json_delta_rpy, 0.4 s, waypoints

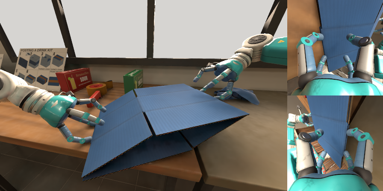R 503 -230 115, -19 76 -62, -58 -60 -55, 77, tips 0 -45 123, 45 0 123, 0 45 123, -45 0 123. L 405 148 35, 20 -75 -63, 79 -25 55, 76, tips 0 45 123, 45 0 123, 0 -45 123, -45 0 123. Base. Head 0 24. Camera 169 0 235, 91 0 -41, 0 -100 0

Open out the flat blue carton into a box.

{"right": {"position": {"x": -3.1, "y": 12.9, "z": 16.6}, "rotation": {"roll": 0.6, "pitch": 0.0, "yaw": 0.0}, "grip": 0.48, "thumb": {"thumb_x": 0.0, "thumb_y": 0.1, "thumb_z": 0.0}, "index": {"index_x": -4.4, "index_y": 0.0, "index_z": -0.1}, "middle": {"middle_x": 0.0, "middle_y": -5.7, "middle_z": 0.2}, "ring": {"ring_x": -0.4, "ring_y": 0.0, "ring_z": -0.2}}, "left": {"position": {"x": 0.0, "y": -3.0, "z": -1.8}, "rotation": {"roll": -0.6, "pitch": -0.1, "yaw": -0.1}, "grip": 0.63, "thumb": {"thumb_x": 0.0, "thumb_y": 0.5, "thumb_z": 0.1}, "index": {"index_x": 1.9, "index_y": 0.0, "index_z": -0.1}, "middle": {"middle_x": 0.0, "middle_y": -3.0, "middle_z": -0.2}}, "head": {"pan": 0.0, "tilt": 0.1}}
